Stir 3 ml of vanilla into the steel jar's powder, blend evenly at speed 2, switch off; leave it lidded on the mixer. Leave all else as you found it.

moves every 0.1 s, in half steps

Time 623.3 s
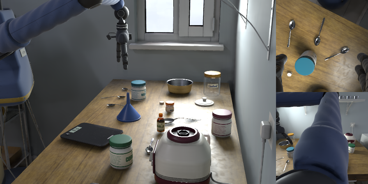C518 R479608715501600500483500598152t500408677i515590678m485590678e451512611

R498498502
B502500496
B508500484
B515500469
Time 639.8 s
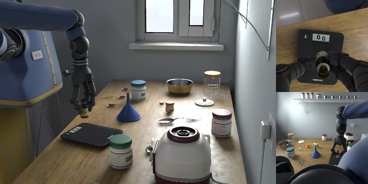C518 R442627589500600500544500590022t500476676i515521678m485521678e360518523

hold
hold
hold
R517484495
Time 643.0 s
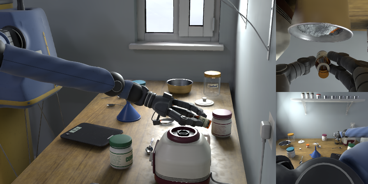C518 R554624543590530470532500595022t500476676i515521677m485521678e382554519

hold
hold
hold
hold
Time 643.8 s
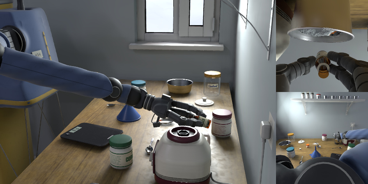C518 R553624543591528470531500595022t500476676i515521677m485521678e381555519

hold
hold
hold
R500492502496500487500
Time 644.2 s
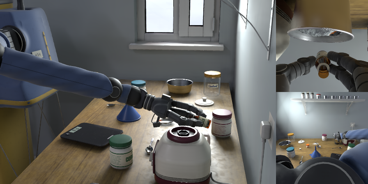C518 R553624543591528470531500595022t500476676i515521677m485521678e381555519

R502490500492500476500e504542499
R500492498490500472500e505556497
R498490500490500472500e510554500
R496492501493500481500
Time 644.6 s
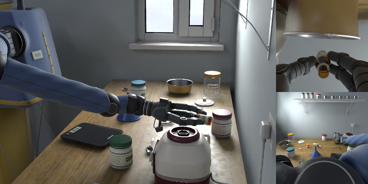C518 R554622542594510469531500595022t500476676i515521677m485521678e382564518

hold
hold
hold
hold
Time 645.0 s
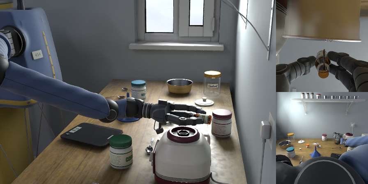C518 R554622542595506469531500595022t500476676i515521677m485521678e382565518

hold
R500500502504500511500
R500502502506500523500
R495500503508500528500
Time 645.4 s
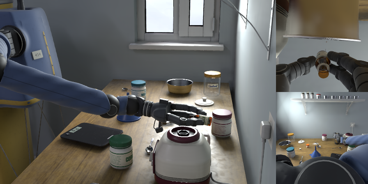C518 R554623542594514469531500595022t500476676i515521677m485521678e381563518

R495500505510500528500
R497492504511500530500e503460505
R495486503511500534500e511454508
R495480505512500536500
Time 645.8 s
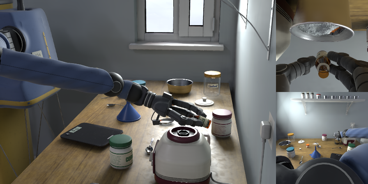C518 R553623543589535471531500595022t500476676i515521677m485520678e380555518

R493480507512502538500
R484480510512502538500
R469482515512502536500
R441484529511504532500e510456512
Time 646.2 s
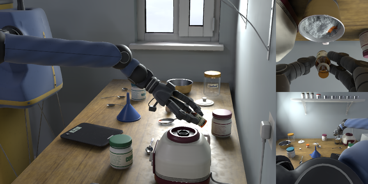C518 R549621544577559475531500595022t500476676i515521677m485520678e384547521

R417486538509504530500e491462505
R404490544510504526500e482472499
R404494544510504524500e482476499
R406494544508504526500
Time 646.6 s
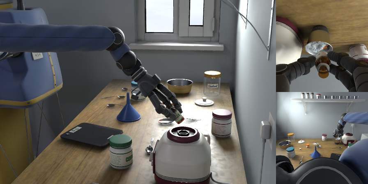C518 R529619552564573478534498594022t500476676i515521677m485520678e379539521

R406494544508504526500
R408494542510502524500e484478501
R413494541509502522500e481468503
R410492543508502524500e483470503
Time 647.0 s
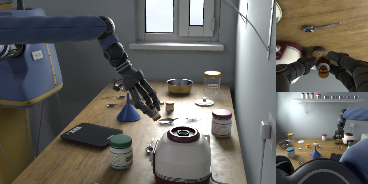C518 R509619561551584481536498593022t500476676i515521677m485520678e374534520

R408494544510504524500e484478501
R406494544510504524500e482486499
R406494544508502524500e484488499
R406496544508502526500e486490500
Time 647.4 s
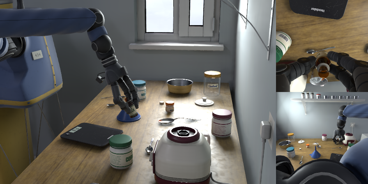C518 R488618569537592486539498592022t500476676i515521677m485520678e369530520

R406494544510504526500e484490499
R408494544510504524500e482484501
R410494545510502524500e476458508
R408496544510502524500e471438516
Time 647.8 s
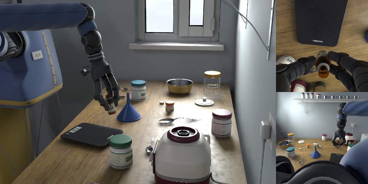C518 R468618578521597491542499591022t500476676i515521677m485520678e365524521

R408494544510502524500e468428521
R408500544510502524500e473450516
R410512543510502524500e479484503
R432544532507502517500e495516491
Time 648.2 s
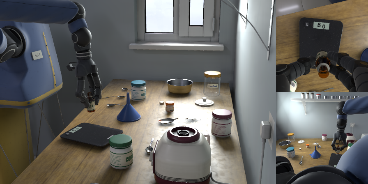C518 R448619587505600497544500590022t500476676i515521677m485520678e359514524

R463576518504500511500e514536486
R484584512e520540487
R493568507e516536490
R497550506502500500500e509530491
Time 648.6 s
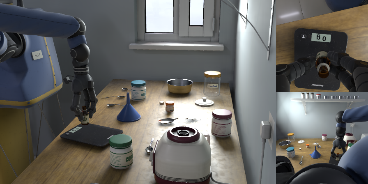C518 R442636589500600499544501590022t500476676i515521677m485521678e363520522

R497540504e506536489
R498524502e500536488
R498508502
R500498502i500491497m500489496
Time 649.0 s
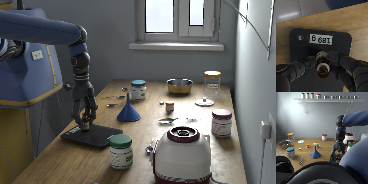C518 R442642589500600500545500589021t500476676i515520677m485520678e364525521

hold
hold
hold
hold
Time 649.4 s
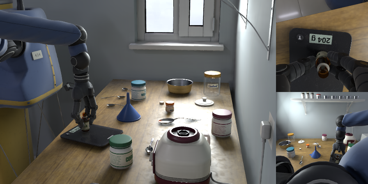C518 R442642589500600500545500590021t500476676i515520677m485520678e364525521

hold
hold
Rt500507498i500495499m500494498
Rt500501500i500499500m500499500
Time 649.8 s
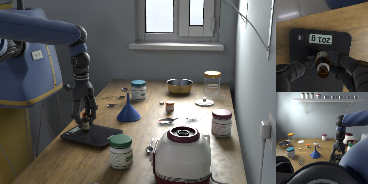C518 R442642589500600500545500590022t500476676i515521677m485520678e364525521

Rt500498500i500502500m500502500
Rt500497500i500503500m500503500
Rt500497500i500504500m500504500
Rt500492500i500509500m500510500
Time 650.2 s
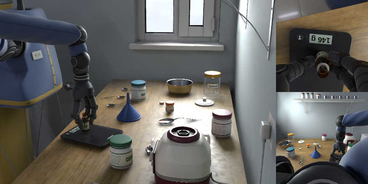C518 R442642589500600500545500590028t500473676i515524678m485523678e364525521

Ri500509500
Rt500495500
hold
hold
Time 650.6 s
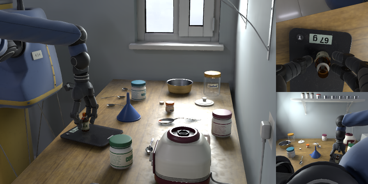C518 R442642589500600500545500590043t500466676i515532678m485532678e364525521

hold
hold
hold
hold
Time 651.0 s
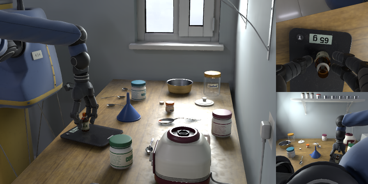C518 R442642589500600500545500590043t500466676i515532678m485532678e364525521

hold
hold
hold
hold
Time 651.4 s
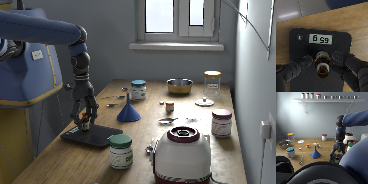C518 R442642589500600500545500590043t500466676i515532678m485532678e364525521

hold
hold
hold
hold
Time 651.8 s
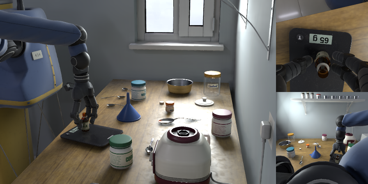C518 R442642589500600500545500590043t500466676i515532678m485532678e364525521

hold
hold
hold
hold
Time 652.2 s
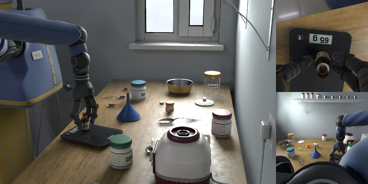C518 R442642589500600500545500590043t500466676i515532678m485532678e364525521

hold
hold
hold
hold
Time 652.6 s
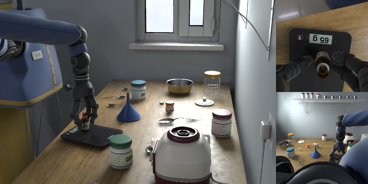C518 R442642589500600500545500590043t500466676i515532678m485532678e364525521

hold
Rt500503500i500497500m500497500
Rt500504500i500496500m500495500
Rt500504500i500496500
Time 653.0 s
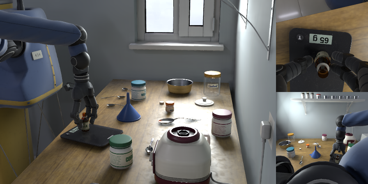C518 R442642589500600500545500590039t500469676i515530678m485530678e364525521

Rt500504500i500496500m500495500
Rt500504500i500496500m500495500
Rt500504500i500496500
Rt500504500i500496500m500496500
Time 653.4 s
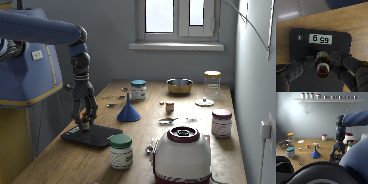C518 R442642589500600500545500590029t500473676i515526678m485524678e364525521

Rt500504500i500496500m500496500
Rt500501500i500496500m500496500
Rt500499500i500496500m500501500
Rt500504499i500498499m500497499
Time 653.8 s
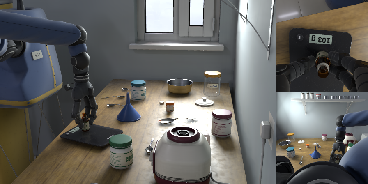C518 R442642589500600500545500590026t500474677i515523678m485522678e364525521

Rt500511497i500495498m500493498
Rt500512496i500494498m500492498
hold
Ri500493498m500492498
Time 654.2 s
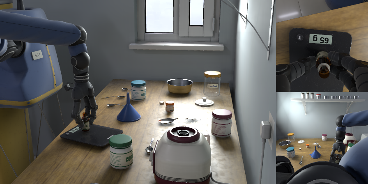C518 R442642589500600500545500590023t500477676i515523678m485522678e364525521

Rt500509497m500491497
hold
hold
hold
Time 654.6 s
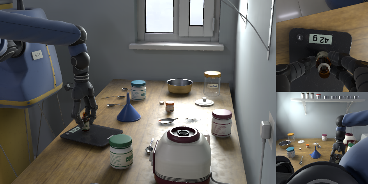C518 R442642589500600500545500590023t500477676i515523678m485522678e364525521

R498482502
R498464502
R499450504
R499444504t500511496i500491497m500490497
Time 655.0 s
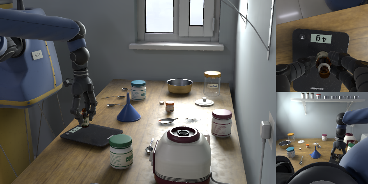C518 R442636589501600500545500590023t500477676i515523678m485522678e362523521

R500448502t500512496i500490497m500489497e485478506
R500454502t500513495i500489496m500488496
R499472504
R500488502i500490497
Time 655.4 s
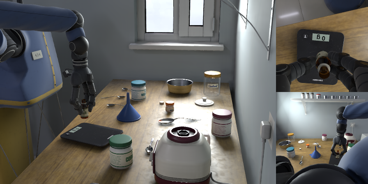C518 R442627589501600500545500590022t500477676i515522677m485521678e360519522

hold
hold
hold
hold
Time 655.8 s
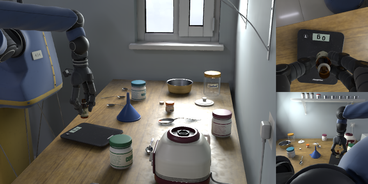C518 R442627589500600500545500590022t500477676i515522678m485521678e360519522

hold
hold
hold
hold
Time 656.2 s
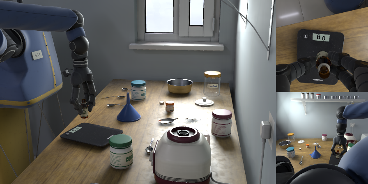C518 R442627589500600500545500590022t500477676i515522678m485521678e360519522

hold
hold
R523498506500498500500
R551500508500496500500
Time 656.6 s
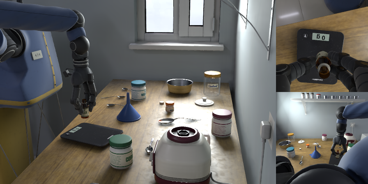C518 R444627589501600500544500590022t500477676i515522678m485521678e362518523

R580502509500496500500
R593500511500494500500e577482528
R602500510500494500500e584480535
R604500510498494498500e584488535
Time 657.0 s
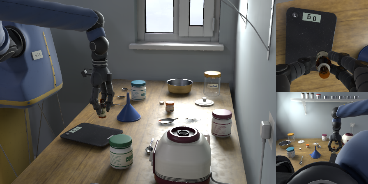C518 R464628591499600500540500591022t500477676i515522678m485521678e379514529

R606502511499494496500e580494535
R605502513499494494500e577496536
R605500513497494491500e571500536
R605500513496494489500e569502537
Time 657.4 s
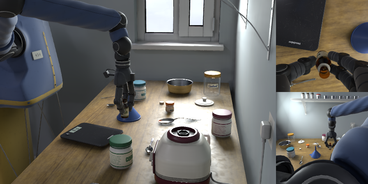C518 R487629593501600499536500593022t500477676i515522678m485521678e397512538

R605500515496494487500e563504534
R605500515496494487500e561508534
R605504513496492487500e561510536
R599512512495494491500e563516538
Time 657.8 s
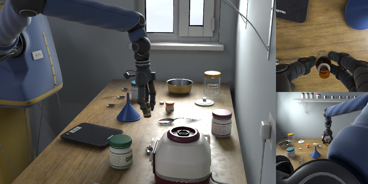C518 R511630595508600497531500595022t500477676i515522678m485521678e412512547

R576528506500496502500e567524539
R546546501506498513500e567534537
R525548498506500513500
R509542497503500509500
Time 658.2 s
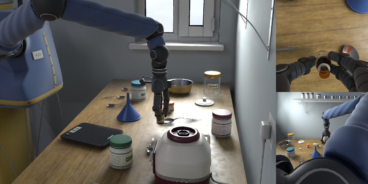C518 R523640596501600500530500595022t500477676i515522678m485521678e425518555

R500536500
R498530502
R498518502
Rt500510497i500492498m500491497
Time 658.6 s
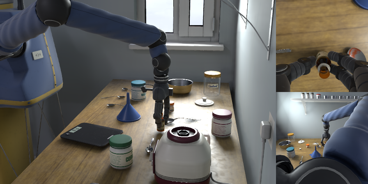C518 R523646595499600500529500596022t500477676i515522677m485521678e428522555

Rt500503499i500497499m500497499
Rt500499500i500501500m500501500
Rt500498500i500502500m500502500
Rt500497500i500504500m500504500
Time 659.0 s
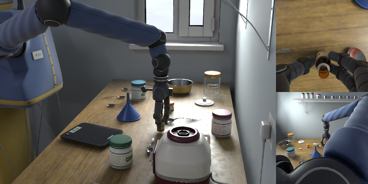C518 R523646596500600500529500596025t500475676i515523678m485523678e428522555

Rt500496500i500505500m500505500
Rt500489500i500511500m500512500
Rt500491500i500509500m500510500
Rm500507500
